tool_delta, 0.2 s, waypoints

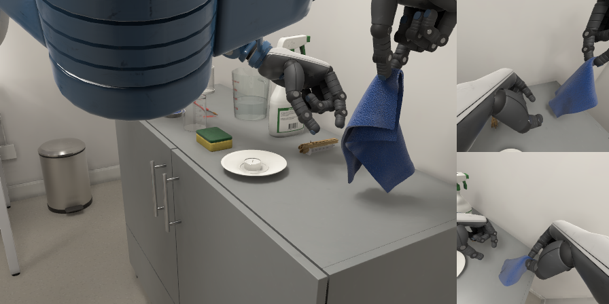R 275 143 741, -6 99 11, 82 -2 57, 0, tips 22 55 175, 24 78 176, 9 64 89, -14 61 80, -31 59 72. L 205 284 877, 30 77 -57, -91 5 -40, 23, tips 21 -35 177, 21 -98 178, 9 -62 105, -14 -57 93, -30 -55 85. Camera 412, 0 37 93, 100 0 0

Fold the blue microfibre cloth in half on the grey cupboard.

R501500500499500500500t500509497i501493498m500500500r500500500l501499501 L501500500500500500499t500500499i500500500m500500500r500500500l500500500
